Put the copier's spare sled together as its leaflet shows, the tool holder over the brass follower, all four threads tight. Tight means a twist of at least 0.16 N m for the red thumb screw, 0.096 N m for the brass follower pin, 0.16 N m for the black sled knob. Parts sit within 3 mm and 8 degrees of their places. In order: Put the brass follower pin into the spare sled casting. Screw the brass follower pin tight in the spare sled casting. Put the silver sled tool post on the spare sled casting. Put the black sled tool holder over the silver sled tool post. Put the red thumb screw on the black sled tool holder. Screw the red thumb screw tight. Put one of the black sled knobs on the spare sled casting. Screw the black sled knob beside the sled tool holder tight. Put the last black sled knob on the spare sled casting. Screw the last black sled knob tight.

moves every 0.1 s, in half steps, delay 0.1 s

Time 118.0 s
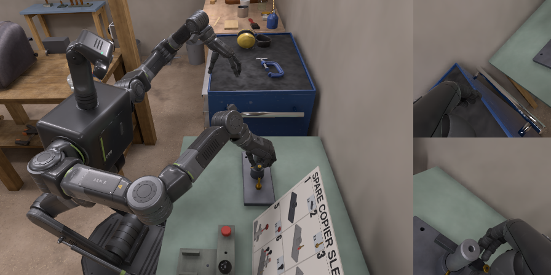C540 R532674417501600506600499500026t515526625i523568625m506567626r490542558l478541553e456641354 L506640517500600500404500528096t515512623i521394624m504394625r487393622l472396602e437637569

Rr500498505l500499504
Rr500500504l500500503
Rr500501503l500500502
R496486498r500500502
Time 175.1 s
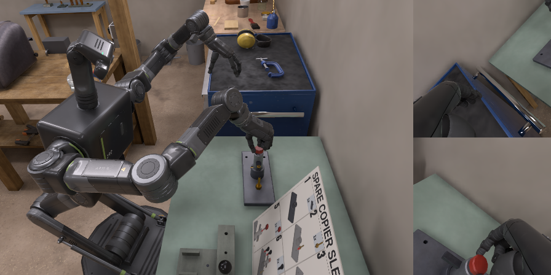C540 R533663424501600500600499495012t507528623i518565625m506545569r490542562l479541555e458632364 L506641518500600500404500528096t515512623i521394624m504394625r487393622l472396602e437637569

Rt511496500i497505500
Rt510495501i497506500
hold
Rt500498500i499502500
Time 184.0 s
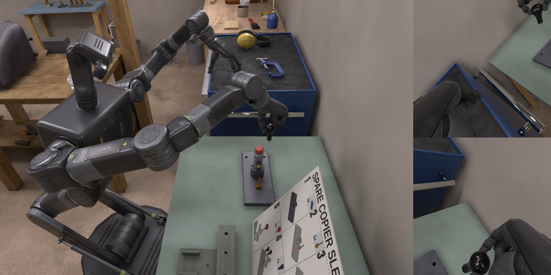C540 R542657441499600500592501540015t514526624i515569625m506545562r490543556l478542551e460625384 L506641518500600500404500528096t515512623i521394624m504394625r487393622l472396602e437637569

R493594530500490500500
R495576513
R495550504
hold
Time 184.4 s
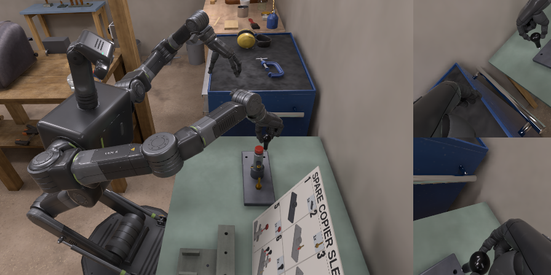C540 R542675447499600499589501545015t514526624i515569625m506545562r490543556l478542551e461634385 L506640517500600500404500528096t515512623i521394624m504394625r487393622l472396602e437637569

hold
R496496498
hold
hold
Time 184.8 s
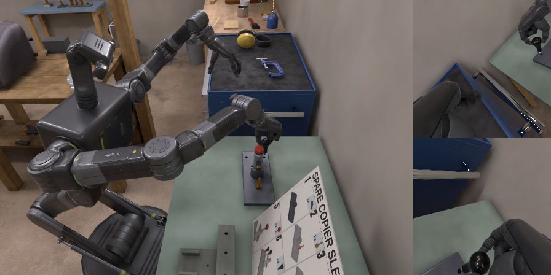C540 R542677447499600499589501545015t514526624i515569625m506545562r490543556l478542551e461634384 L506640517500600500404500528096t515512623i521394624m504394625r487393622l472396602e437637569

R497500496503500499500
R495504497
R495508497503500499500
R495508497501500498500
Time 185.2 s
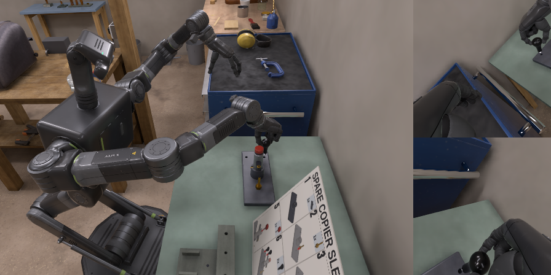C540 R542678447500600501589500545015t514526624i515569625m506545562r490543556l478542551e461635383 L506640517500600500404500528096t515512623i521394624m504394625r487393622l472396602e437637569

R496508495
R495508497501500498500
R496508498
R496508498
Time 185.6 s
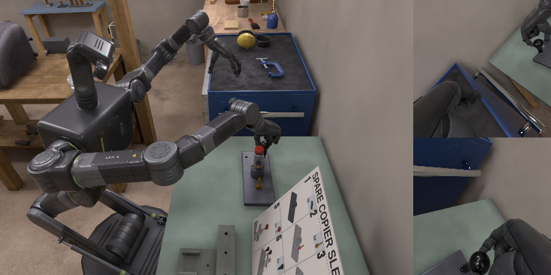C540 R541680447501600501589499545015t514526624i515569625m506545562r490543556l478542551e461636381 L506640517500600500404500528096t515512623i521394624m504394625r487393622l472396602e437637569

R496506498
R496506498
R498504499
hold
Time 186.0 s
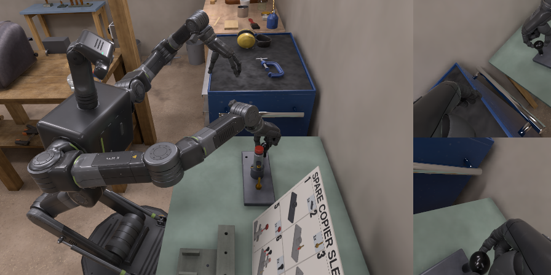C540 R542682447501600501589499545015t514527624i515569625m506545562r490543556l478542551e461637381 L506641518500600500404500528096t515512623i521394624m504394625r487393622l472396602e437637569

R496498498
Rt502515496i502483496
hold
Rt501509498i501491498m500500501r500500501l500500501
Rt500496500i501504500m500500502r500499502l500499502
Rt498495500i502505500m500500503
Rt492497500i508502500r500499502l501499502
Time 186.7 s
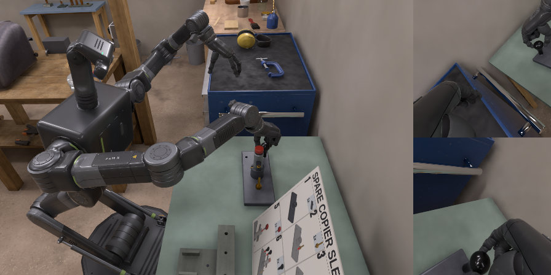C540 R541682447501600501589499545018t514525624i515571625m506545564r490542557l478541552e461637381 L506641517500600500404500528096t515512623i521394624m504394625r487393622l472396602e437637569

Rt486503500i514497500m500500502r500500502
Rt483508500i516492500m500499502l501500502
Rt489510500i511491500r500500502
Rt499512500i501489499m500500502
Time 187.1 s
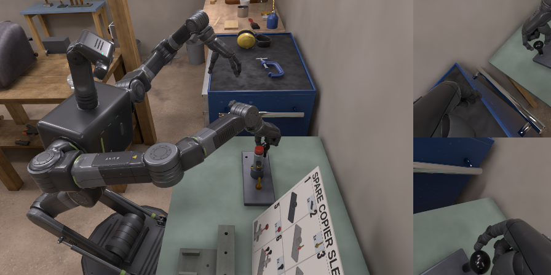C540 R541682447501600501589499545013t498527624i531568625m506544567r490542559l479540554e461637381 L506640517500600500404500528096t515512623i521394624m504394625r487393622l472396602e437637569

Rt509515499i493485496l500500501
Rt514517498i491483495
Rt516511499i493489496
Ri493489496
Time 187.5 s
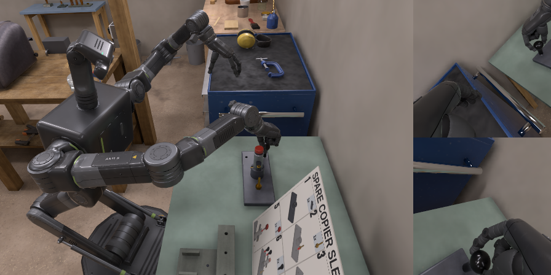C540 R541682446500600501589499545002t498535624i531560625m506545568r490542561l478540556e461637381 L506640517500600500404500528096t515512623i521394624m504394625r487393622l472396602e437637569

Rt516511498i492488495m500500501r500500501
Rt515513496i492487494
Rt515514495i492486494
Rt515515494i492485494
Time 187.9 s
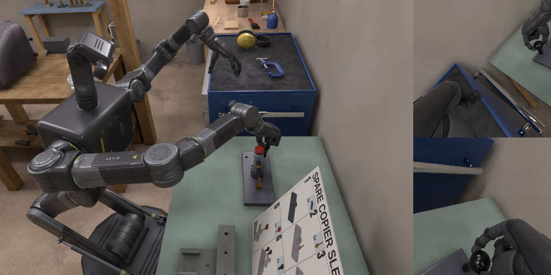C540 R541682446501600501589499545009t505530625i527565625m506545569r490542561l478540556e461637381 L506641517500600500404500528096t515512623i521394624m504394625r487393622l472396602e437637569

Rt514517494i493485494
Ri494484495l500500501
Rt510519494
Rt503498499i497502500
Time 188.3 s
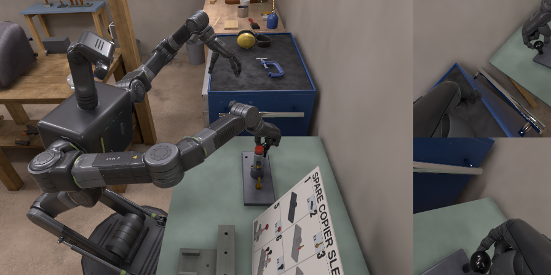C540 R542682447501600501589499545013t514528625i516568625m506545569r490542562l478540556e461637381 L506640517500600500404500528096t515512623i521394624m504394625r487393622l472396602e437637569

Rt501495499i499505500
Rt499494500i499505500
Rt494497500i504503500
Rt487501500i512499500
